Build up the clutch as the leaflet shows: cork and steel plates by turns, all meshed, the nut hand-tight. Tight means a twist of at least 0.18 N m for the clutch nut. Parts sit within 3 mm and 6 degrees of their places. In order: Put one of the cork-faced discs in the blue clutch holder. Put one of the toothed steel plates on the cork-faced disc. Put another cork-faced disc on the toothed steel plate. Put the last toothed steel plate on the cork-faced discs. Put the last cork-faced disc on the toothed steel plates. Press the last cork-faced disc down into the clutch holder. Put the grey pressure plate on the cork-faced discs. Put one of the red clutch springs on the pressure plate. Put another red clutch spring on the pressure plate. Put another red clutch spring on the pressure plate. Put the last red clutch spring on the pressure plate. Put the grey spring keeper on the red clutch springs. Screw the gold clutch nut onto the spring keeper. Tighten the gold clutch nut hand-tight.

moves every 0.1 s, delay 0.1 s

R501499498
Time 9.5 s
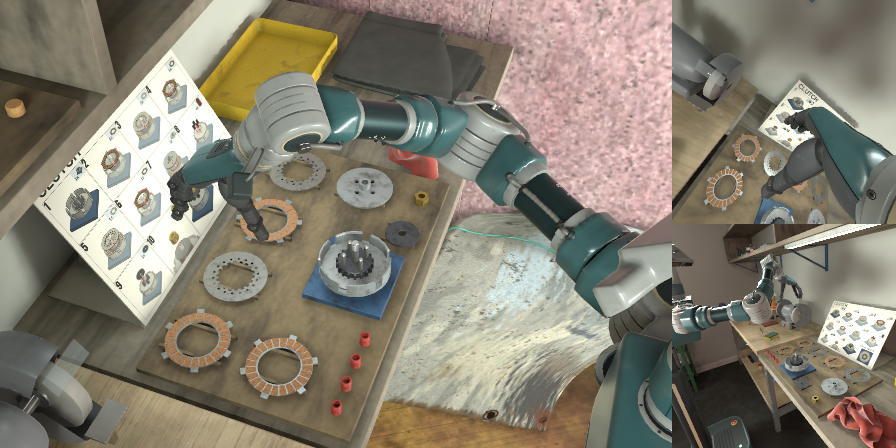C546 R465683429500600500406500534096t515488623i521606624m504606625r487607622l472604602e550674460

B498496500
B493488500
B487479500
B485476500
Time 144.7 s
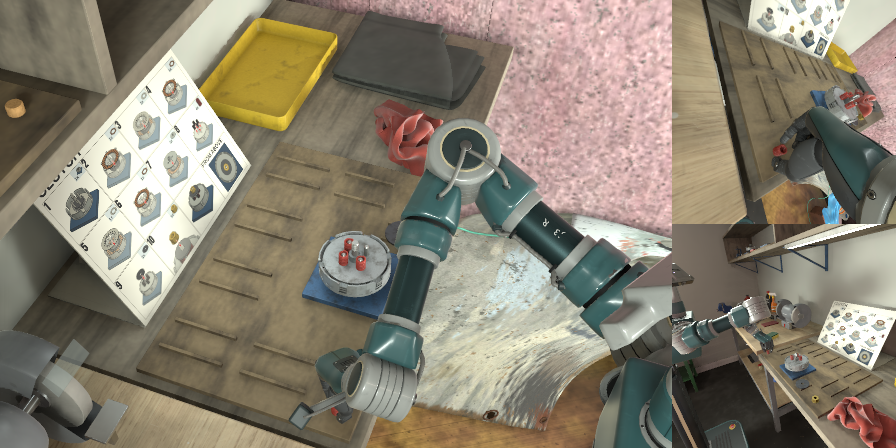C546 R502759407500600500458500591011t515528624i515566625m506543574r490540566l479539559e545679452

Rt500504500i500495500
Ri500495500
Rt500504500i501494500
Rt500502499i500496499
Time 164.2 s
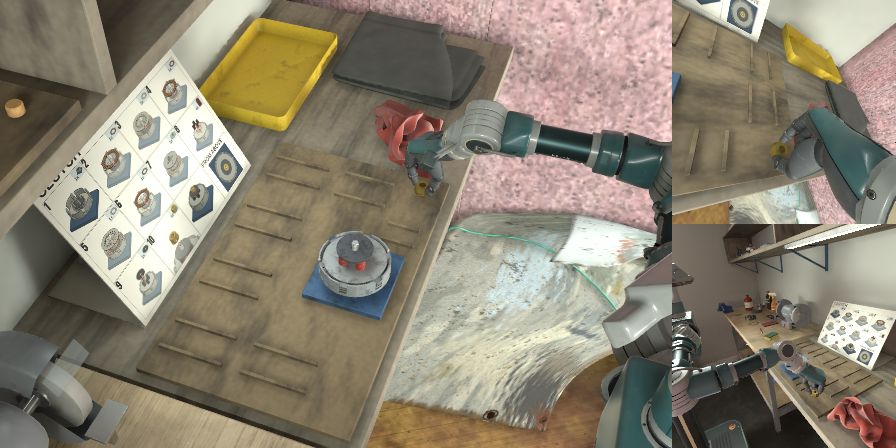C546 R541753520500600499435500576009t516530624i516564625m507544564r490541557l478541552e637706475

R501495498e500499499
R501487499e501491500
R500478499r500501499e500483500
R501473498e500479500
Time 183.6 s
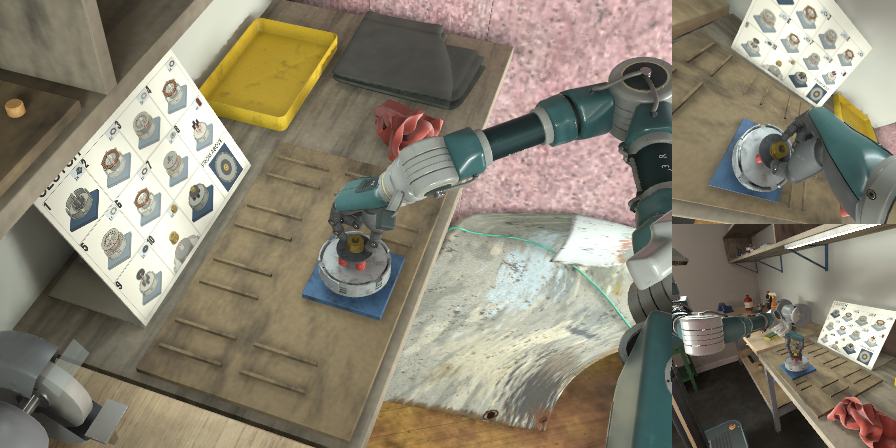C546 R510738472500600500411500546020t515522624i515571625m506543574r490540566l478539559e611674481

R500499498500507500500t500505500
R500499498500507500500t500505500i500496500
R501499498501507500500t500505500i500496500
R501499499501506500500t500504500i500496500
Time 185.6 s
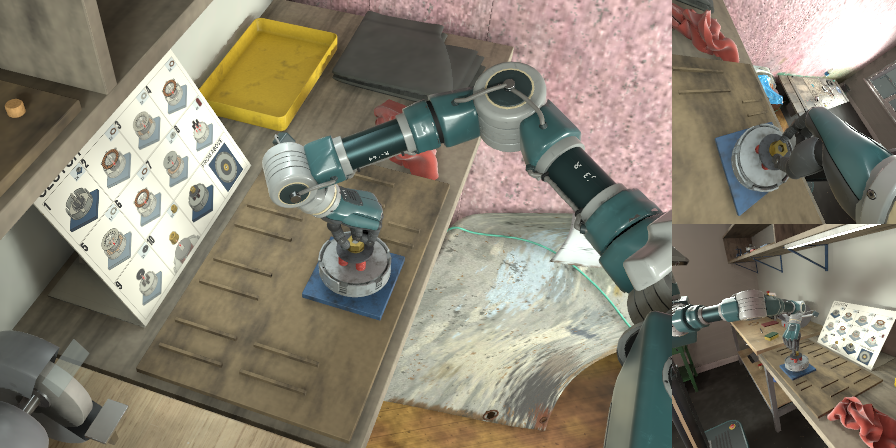C546 R509739471501600501597499523008t515532624i516565625m506543564r490541557l478541552e562668469

R500500499500558501500
R500500499500558501500
R501500499500559501500m500501500r500502499
R501500499500559500500
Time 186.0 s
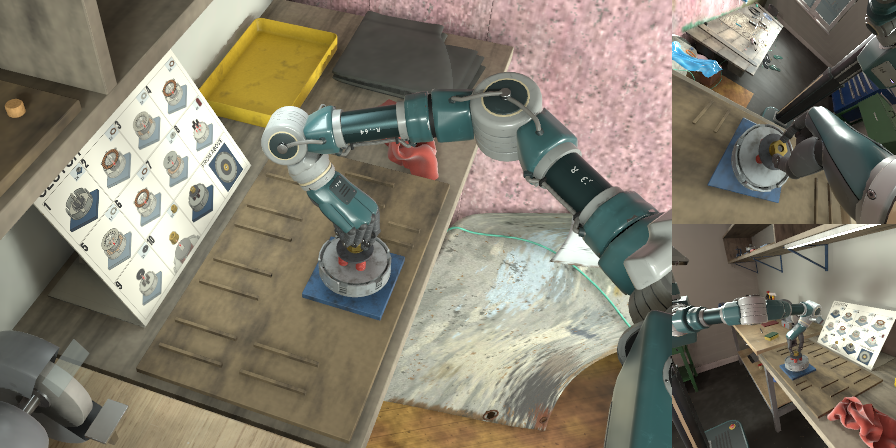C546 R509739471501600500584499446008t516531624i516565625m506544563r490542556l478542551e562673469

R501500499500559500500e533502515
R501500499501558500500
R501500499501558501500
R501499499500559501500
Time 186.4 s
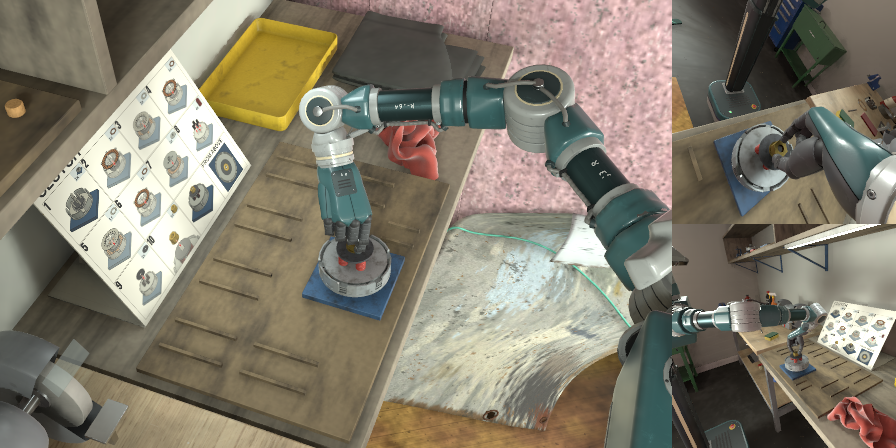C546 R509739472501600500518500402009t516531624i516565625m506545563r490543556l478542551e574674475

R501499499500559501500
R501500498500558500500
R501500498501556501500
R501500498501553501500
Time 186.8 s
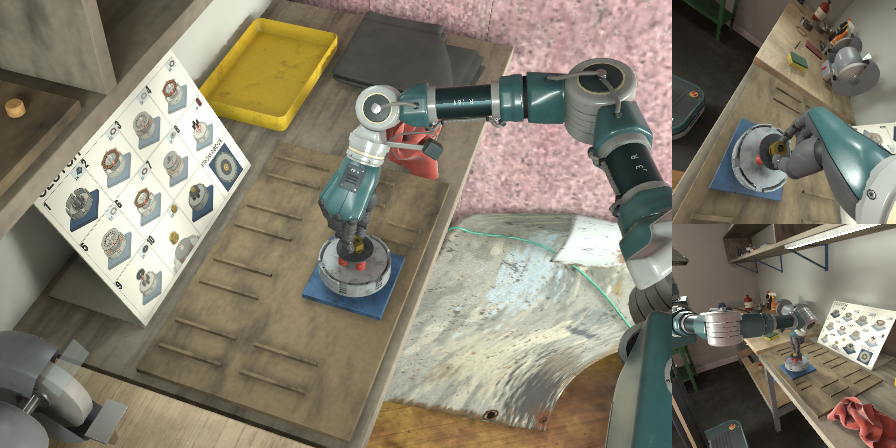C546 R509739472501600500442500419009t515531624i516564625m506545563r490543556l478542551e596675481

R501499498500547501500
R501499498500541501500
R500499498500527501500t503515496
R500499498500513501500
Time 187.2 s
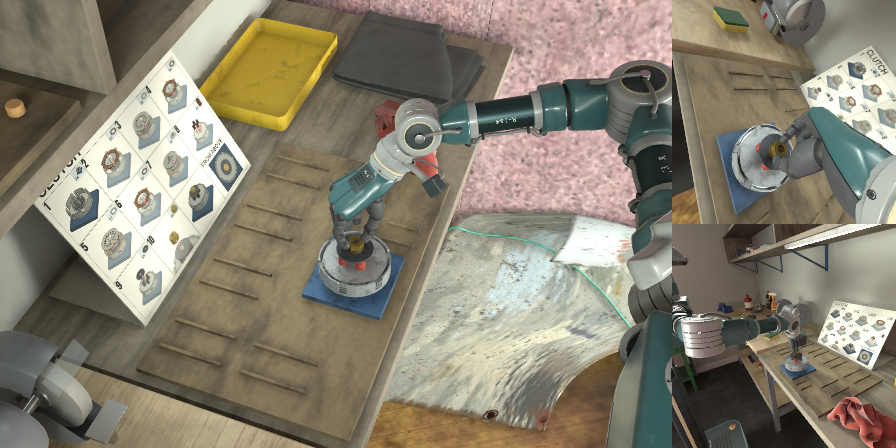C546 R510738472499600500405500468009t514531624i516564625m506545563r490543556l478542551e611676481

hold
hold
R500499498500497499500t503513496i501489496
R500499498500492499500t501506499i500495499
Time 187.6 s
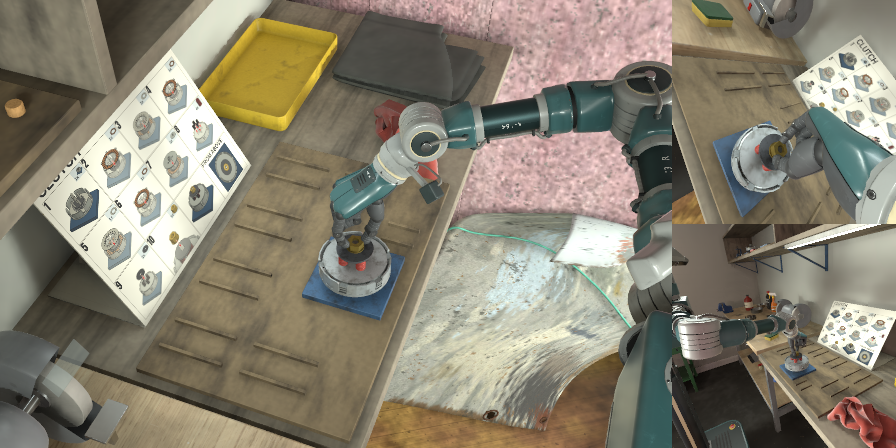C546 R510738472499600500404499472009t515530624i516564625m506545563r490543556l478542551e613676481

R500500499500482500500t500499500i500501500
R501500499500471500500
R500500499500458500500t499498500i501502500
R499500499500449500500t499498500i500502500
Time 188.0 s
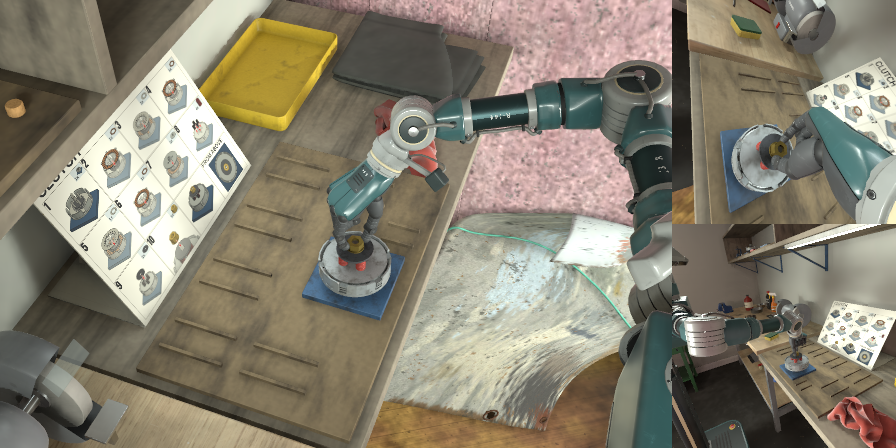C546 R510739472500600500416500446012t516529625i515566625m506545563r490543556l478542551e610676481

R499499498499443500500t499496500i500503500
R500499498499441500500t500494500i500505500m500499505r500498504l500498504
R500499498500441500500i500504500m500500506l500499503
R500500498500441500500t500497500i500501500m500500506r500498507l501498506
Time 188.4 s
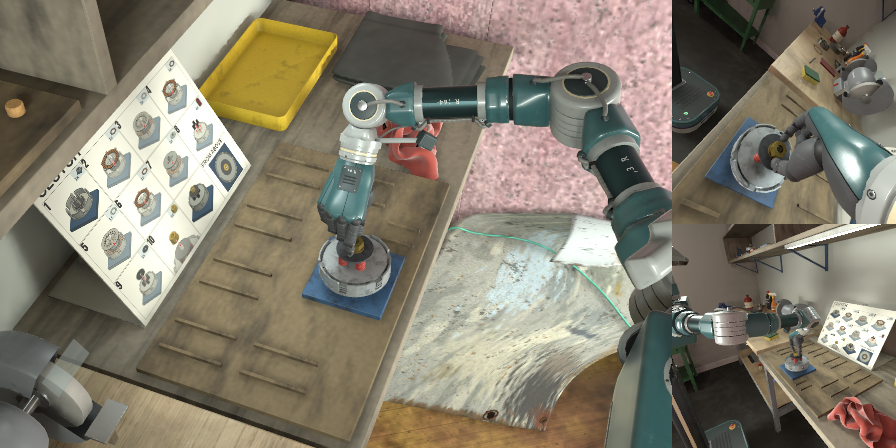C546 R509739472499600499488499401020t515522625i516572626m506544567r490541559l478540553e586677479

R500499498500440499500m500500506r500500504e442500482
R501500498501440499500t500501500m500499505r500500504l500500503
R501499498501441499500m500500502r500500502l500500502
R502500498501441499500m500500502r500500502l500500502e467494483
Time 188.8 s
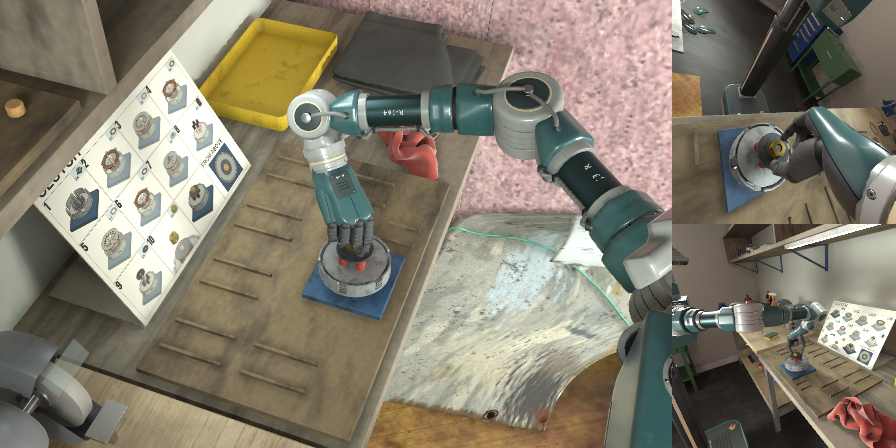C546 R508739471499600499556499417020t515522625i516571626m506544573r490541563l478540557e571676474

R502499499501441499500r500500502
R502499499502440500500e483482489
R502499499502440500500r500499501e491477492
R502499499501440500500
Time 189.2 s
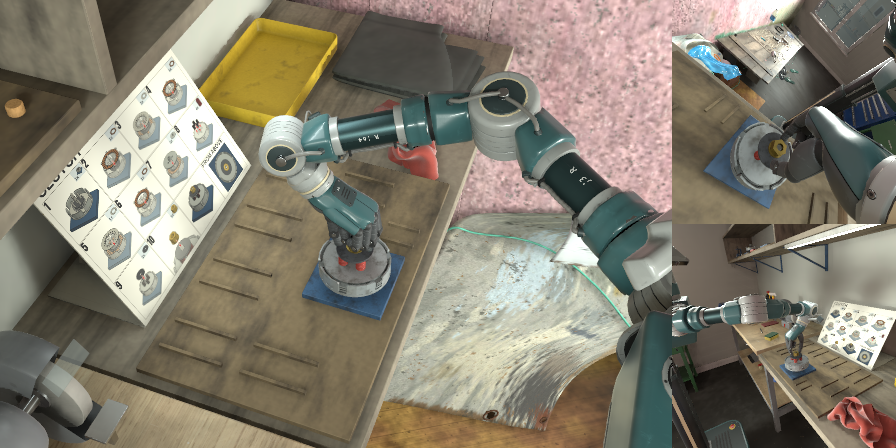C546 R509739471500600499599500484020t515523625i516571626m506544574r490541566l478539559e561673469

R502499499501441499500
R502499499500441499500e514486505
R502499499500441500500
R502499499500442500500
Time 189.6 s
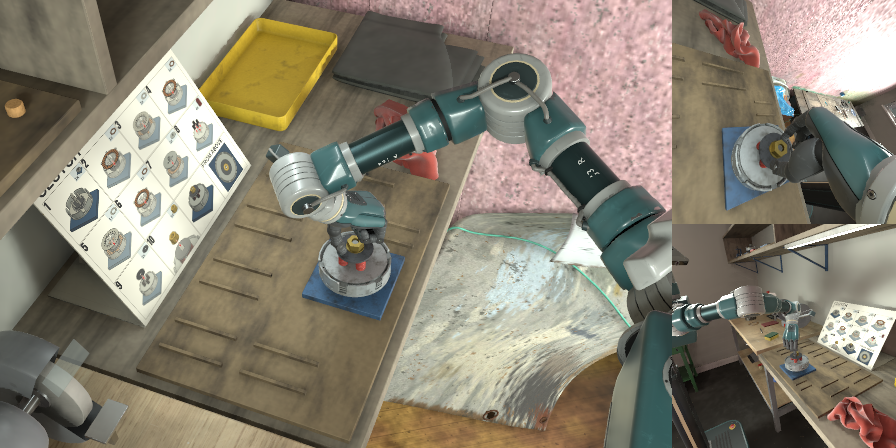C546 R509739471501600500579500562020t515523625i516571626m506544574r490540566l478539559e564665469

R502499499500442500500
R501499499500442500500
R501499498499441500500e552514519
R502499499499441500500
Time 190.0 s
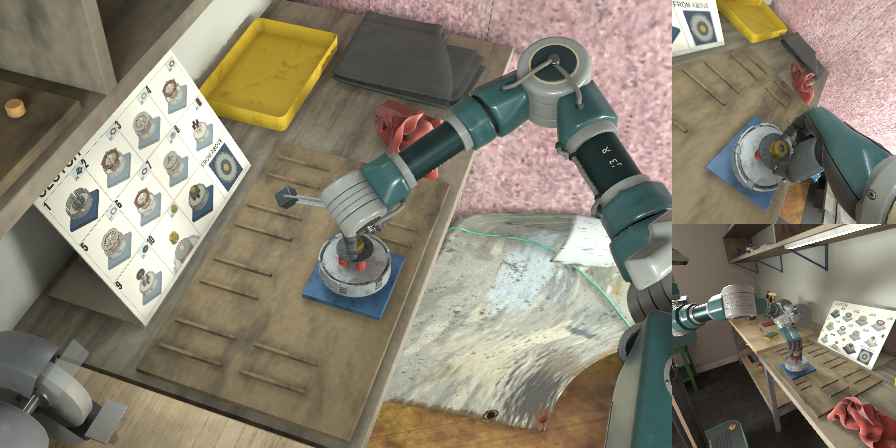C546 R510739471501600500509500600020t515523625i516571626m506544574r490540566l478539559e577662474

R502499500500441501500
R501499500500442501500
R500499499500450501500e551522505
R500499500499460501500
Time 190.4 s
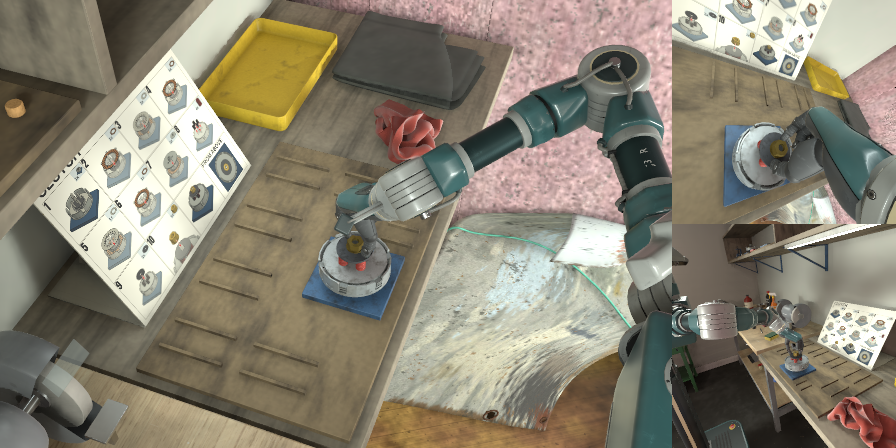C546 R510739471501600501434500575020t515523625i516571626m506544574r490540566l478539559e600669480

R500499500499476501500
hold
hold
hold
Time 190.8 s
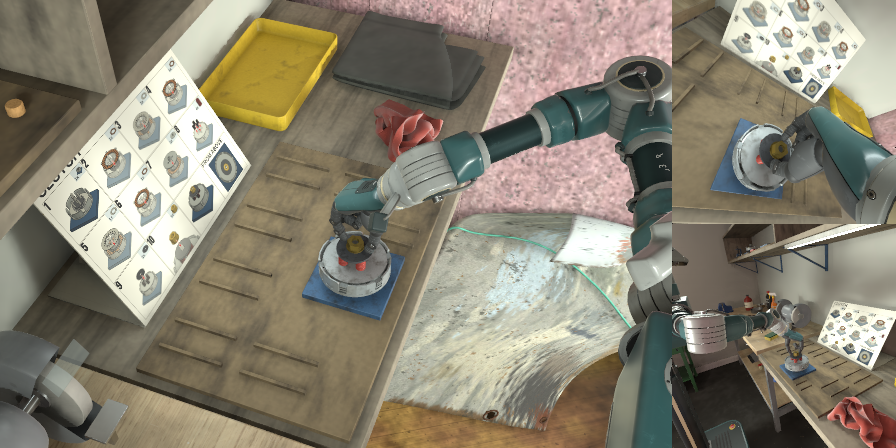C546 R510738471500600500415500553020t515523625i516571626m506544574r490540566l478539559e610674481

R501500499500503500500t500507500i500495500
R501500499500505500500
R501500499500506500500i500495500
R501500499500506500500t500506500i500494500
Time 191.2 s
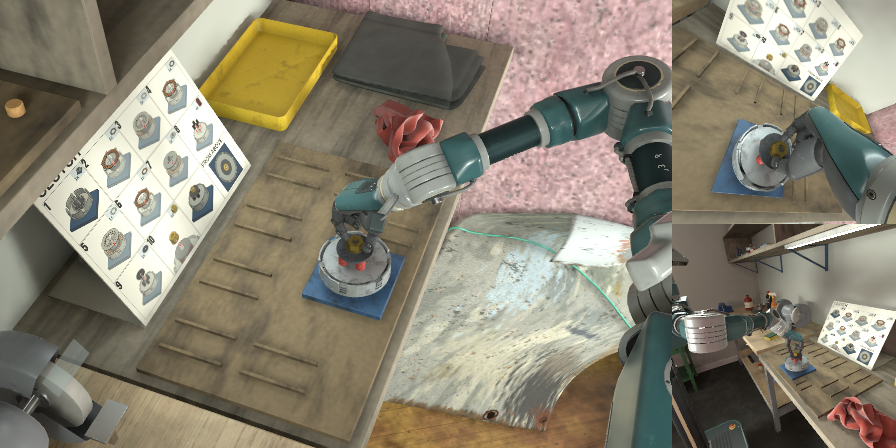C546 R510739471500600500418500558012t515529625i516567626m506544574r490540566l478539559e609674481

R501499499500507500500t500505500i500499500
R501499498500507500500t500501499i500498499
R501500498501508500500t500506498i500493498
R500500499501510500500t501511496i501487496m500500497r500500497l501500498
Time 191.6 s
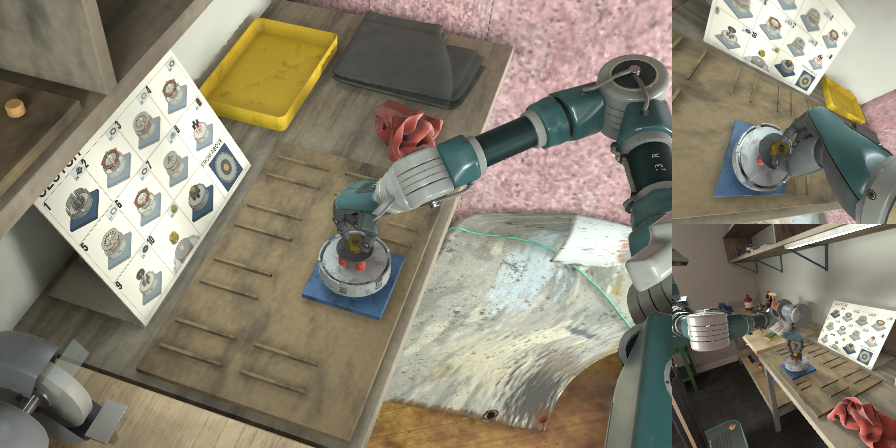C546 R510739471500600500423500564010t515530625i516567626m506544574r490540566l478539559e607673481

R500499498500517500500t502515495i502483495
R501499498500526500500m500500497r500500497l501501497
R501499498500539500500i502485496m500500497r500500497
R500500498501550499500m500500497r500500497l500500498
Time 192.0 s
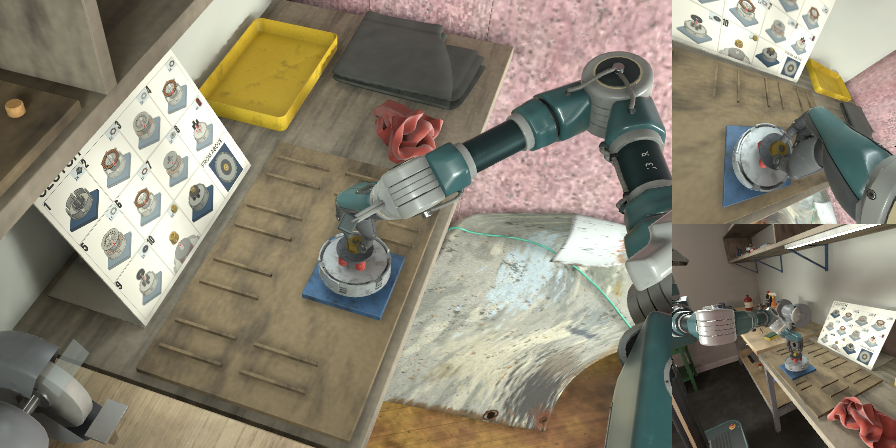C546 R510739471499600500444500583008t515532624i515565625m507544571r490540563l479540557e602672481

R500500498501555499500m500500497r500500497l500500498
R500500498501556499500e448494488
R501500498500557500500m500500497r500501497l500501498
R500500498500557500500
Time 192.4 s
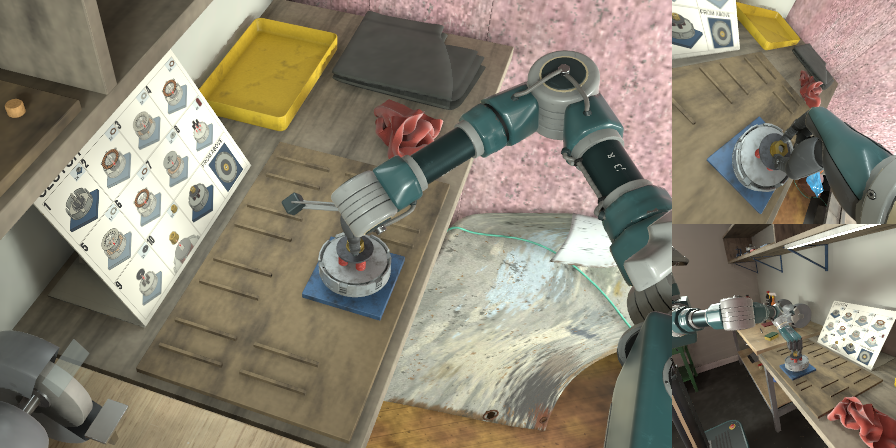C546 R509739471500600500526500597008t515531624i515565625m507544567r490540559l479540554e577669476

R500500498500557499500e462496484
R500500498501557499500m500500497r500501498l500501498e464490482
R500500498501557500500
R500500498501556500500
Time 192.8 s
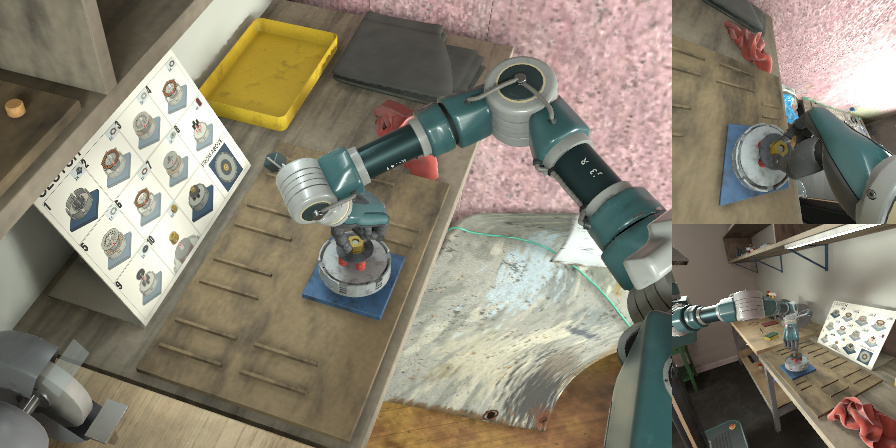C546 R509739471501600501582499558008t516532624i515565625m507544564r490541557l478541552e566668471

R500500499500556500500t500513496m500501499r499501499
R500500499500556500500
R500500499500556501500
R500500499500556501500
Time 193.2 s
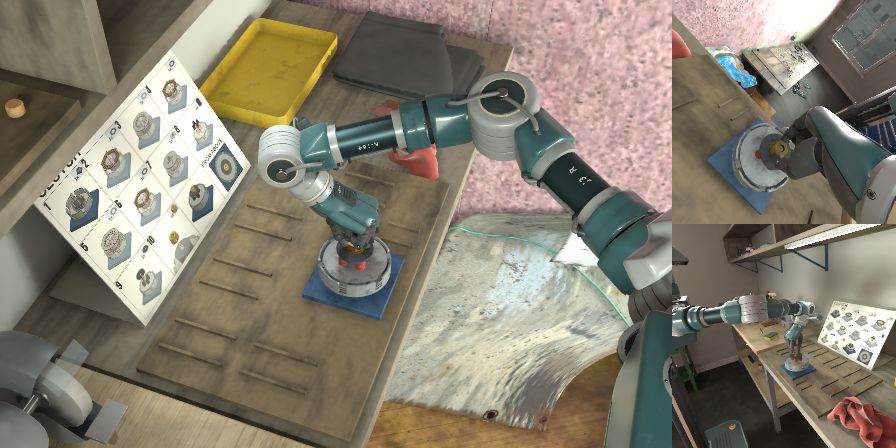C546 R509739471501600500597499474009t515532624i515565625m507545563r490542556l478542551e561674469

R500500499500557501500
R500500499501557501500
R501500499501556501500
R501500499500556500500e538500515
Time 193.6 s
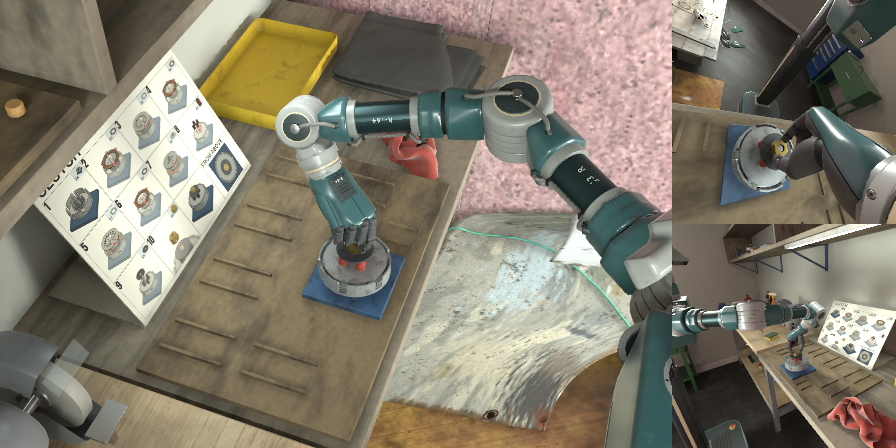C546 R509739472500600500558500419009t515531624i515565625m507545563r490542556l478542551e566676472

R501500499500557500500
R501499499500557500500
R501499499501556501500
R501499499501556501500
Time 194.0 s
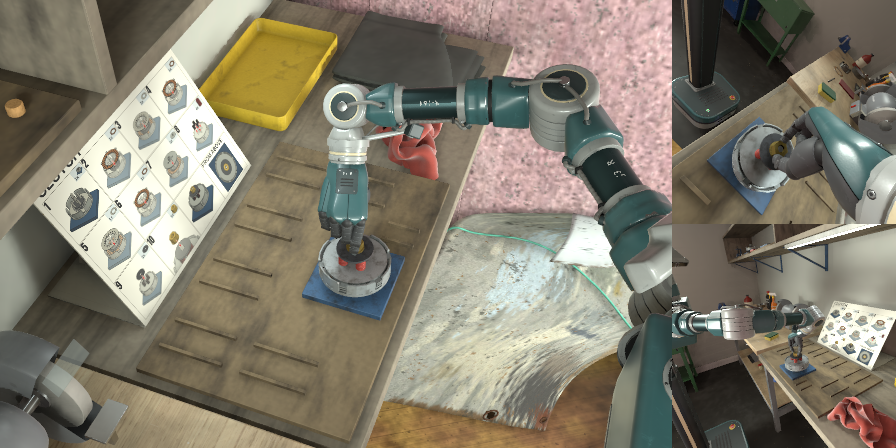C546 R509739472501600500474500403009t515531624i515564625m507545563r490542556l478542551e589676480

R501499499501557501500
R501499498500556501500
R501499498500549501500
R500499498500539501500e526498499
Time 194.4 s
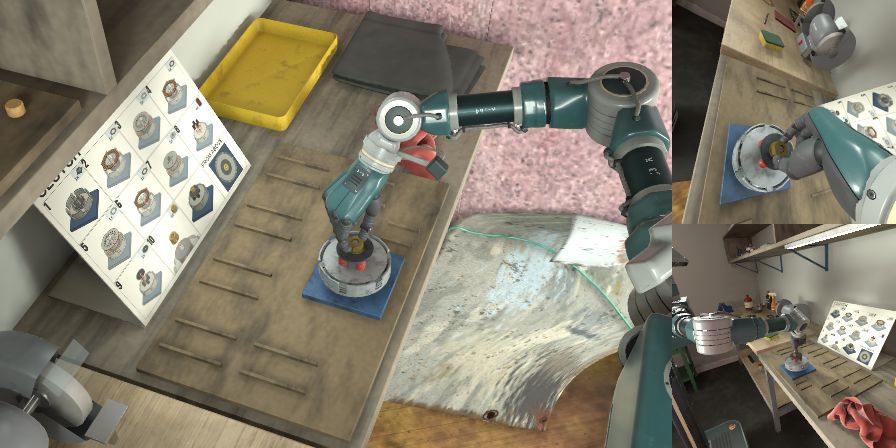C546 R510739472500600500420500440009t514531624i515564625m507545563r490542556l478542551e605677481

R500499498500523501500
hold
hold
hold
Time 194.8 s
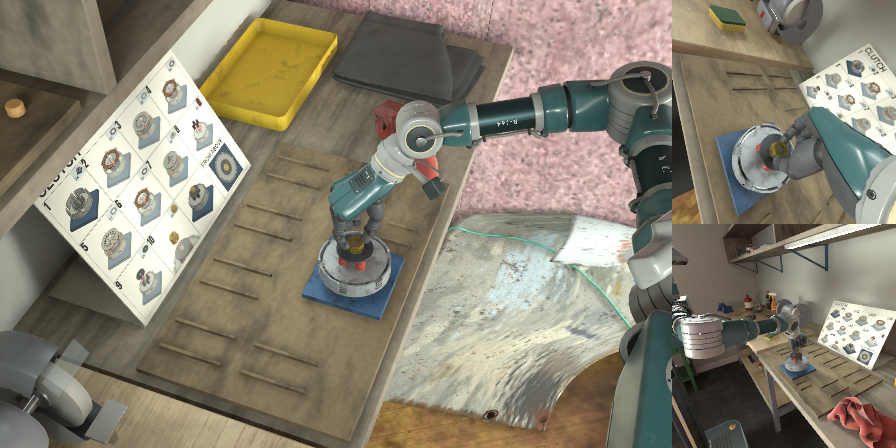C546 R510739472499600500406499465009t514530624i515564625m507545563r490542556l478542551e612676481

R500499499500497500500t501507498i501493498
R500499499500493500500t499500500i500499500
R500500499500482500500t500499500i500501500
R500500499500470500500t500499500i500502500
R500500499500458499500t500498500i500502500
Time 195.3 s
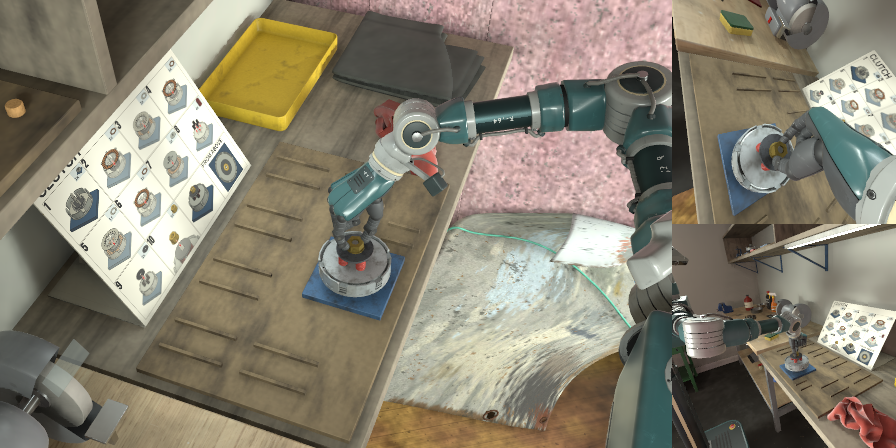C546 R509739472499600500411499454012t514529624i515565626m507545563r490542556l478542551e610676481

R500500498500449500500t500498500i500503500
R500500498500443500500t500494500i500505500m500499504r500500503l501498502
R500500498500441500500i500505500m500498507r500499504l500499503e442500492
R500499498500441500500t501497500i500503500m500498507r501497505l501498506
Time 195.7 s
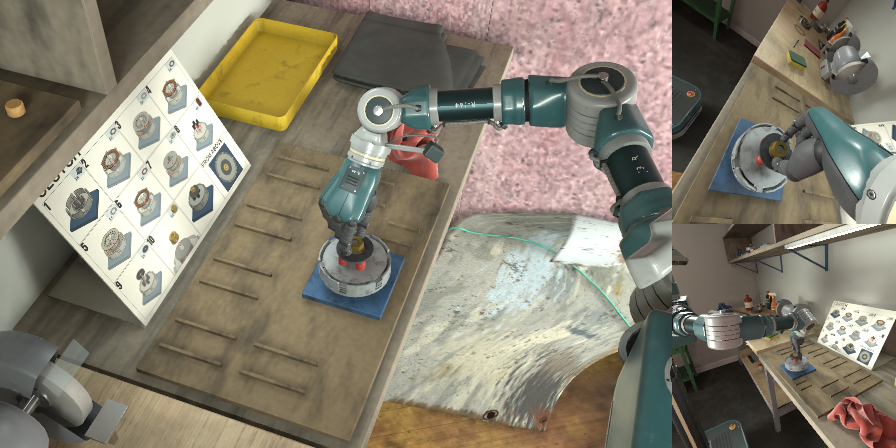C546 R509739472499600500467500406018t514524624i515570626m507545565r490542558l478541552e589677480

R500499497500440499500m499500507r500499506
R501500497500440499500i500499500l500500503
R501500498500440499500m500500502r500501503l500500502
R501500498501441499500m500500502r500500502l500500502e462496482
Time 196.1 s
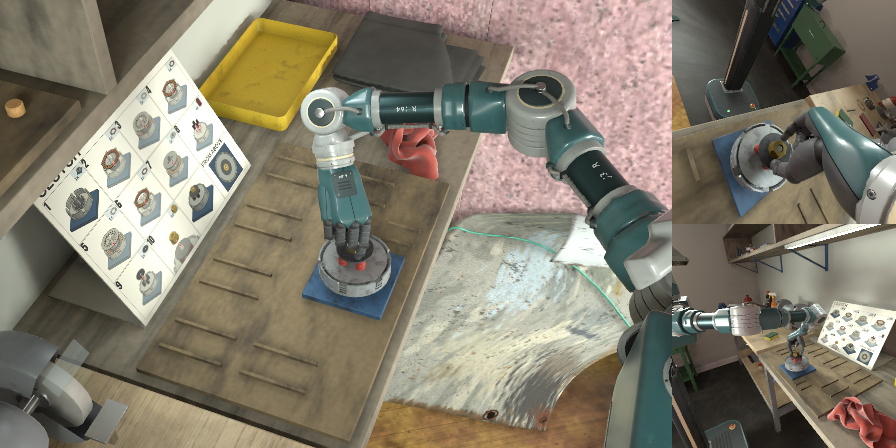C546 R509740471499600499547499412020t515523624i515572626m506544572r490540564l478540558e569677473

R501499498501441499500r500500502
R502499498501440500500e478483487
R502500499501440500500
R502498500502440500500
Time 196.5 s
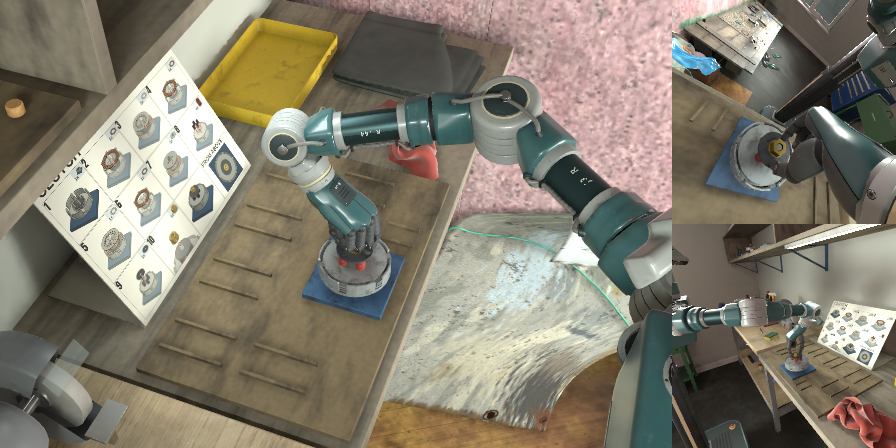C546 R509740471500600498593500464020t515523624i515572626m506543574r490540566l478540559e562674469

R502498499501441499500e505486500
R502499499501441500500
R502499499500441500500
R502499499500441500500
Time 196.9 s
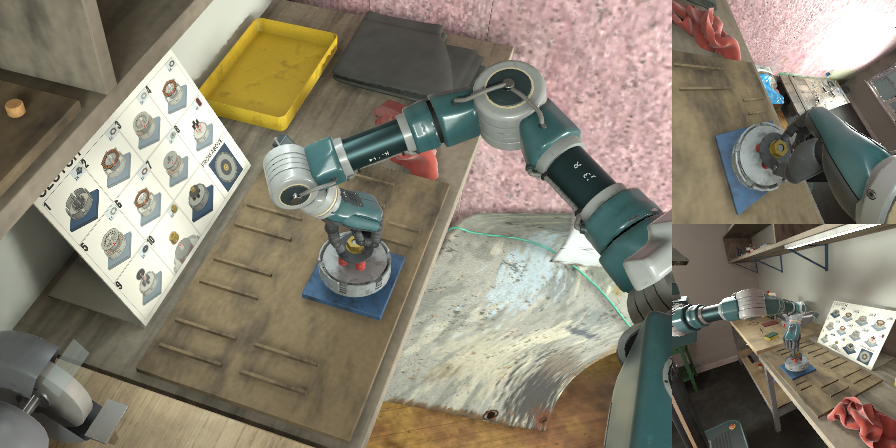C546 R509740471500600500590500544020t515523624i515572626m506543574r490540566l478540559e563667469

R502499499500441500500
R501499498500441500500
R501499499500441500500
R501499499500441500500e554510517
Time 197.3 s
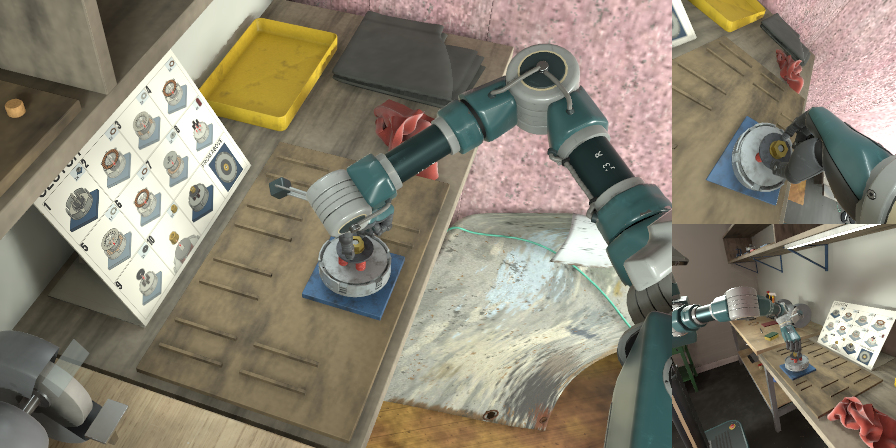C546 R510739471500600500529500596020t515523624i515572626m506543574r490540566l478540559e575664474

R502499499499441500500e561521516
R501499499499441501500
R501499500500442501500
R500499500500449501500
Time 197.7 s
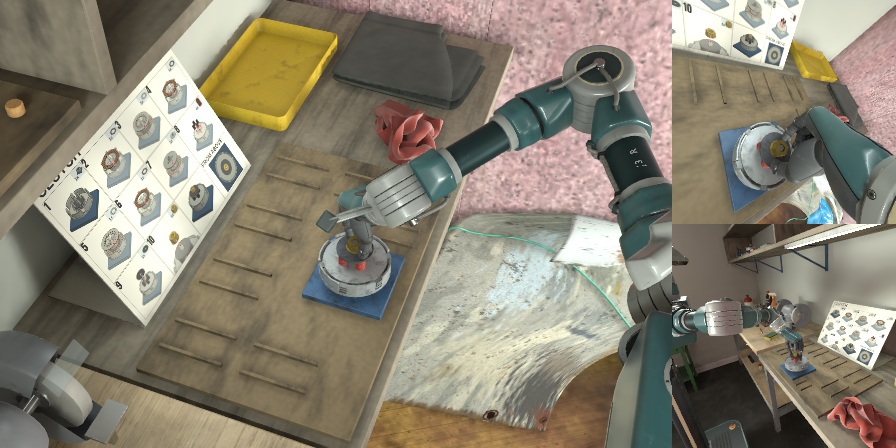C546 R510739471501600500441500581020t515523624i515571626m506543574r490540566l478540559e603672481

R500499500500460501500
R500499500499476501500
hold
hold
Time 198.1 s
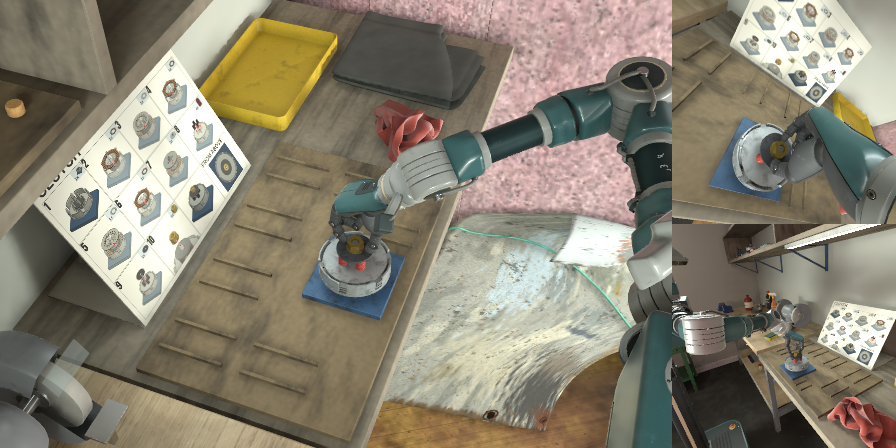C546 R510739471500600501411500545020t515523624i515571626m506543574r490540566l478540559e611674481

hold
R500500499500503501500t500505500i500494500
R500500499500505500500
R500499498500506500500t500505500i500494500
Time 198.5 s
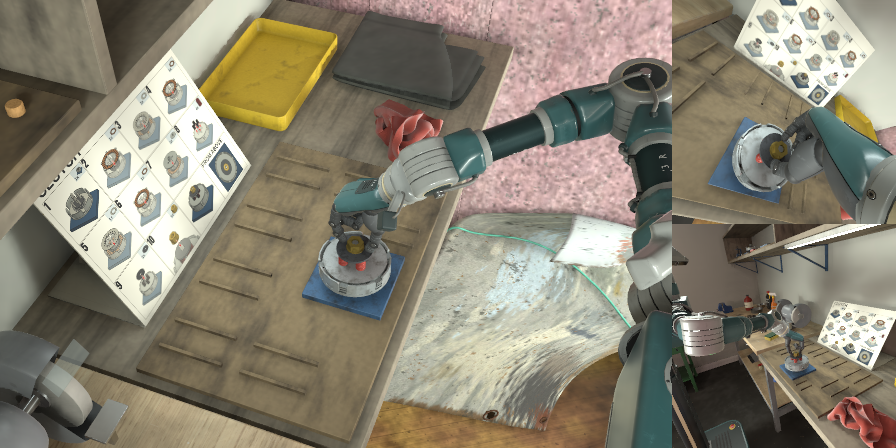C546 R510739472499600500411499545019t515523624i515571626m506543574r490540566l478540559e612675481

R501499498500507500500t500504500i500493500
R501499499500507500500t500504500i500493500
R501500499500507500500t500504500i500498499
R501500499500507500500t500505499i501490498
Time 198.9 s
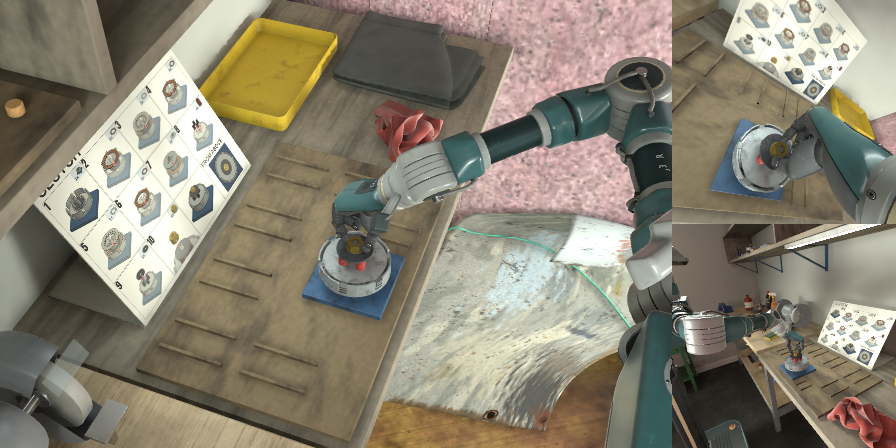C546 R509739472499600500415499553010t515529625i515565627m506543574r490540566l478540559e609674481

R502500498500509500500t502519494i504478492m500500498r500500498l501500498
R501499498501517500500t504530487i507467485m500500497r500500497e486494500
R501500498501527499500t504534485i507463482m500500497l501500497
R501500498500540499500t504532485i507464482m500500497r500500497
